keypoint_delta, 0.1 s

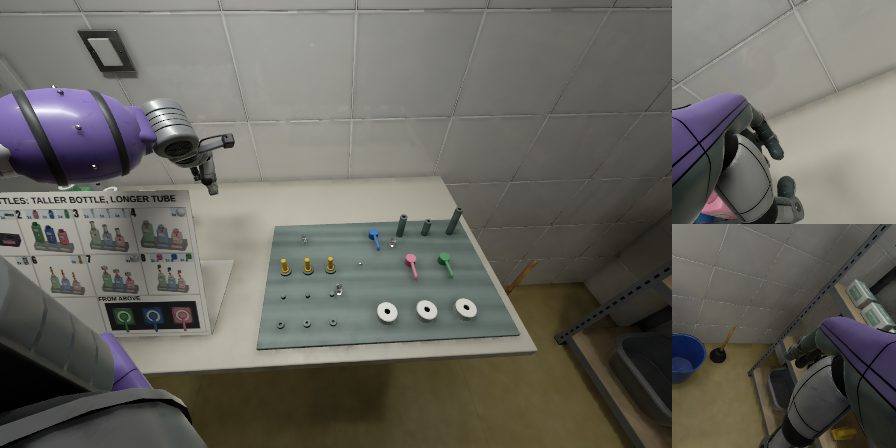R 542 148 -27, 0 100 0, 60 0 80, 96, tips 15 -12 123, 21 106 124, 4 106 125, -13 107 122. L -290 389 503, 0 100 0, 37 0 -93, 11, tips 18 -29 106, 18 -65 108, 6 -44 74, -10 -40 66. Base. Head 37 46. Camera 557, 0 71 70, 100 0 0

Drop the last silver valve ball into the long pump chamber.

R500500500 L551506491498500503507500497t500500500i500500500m500500500r500500500 B500500500
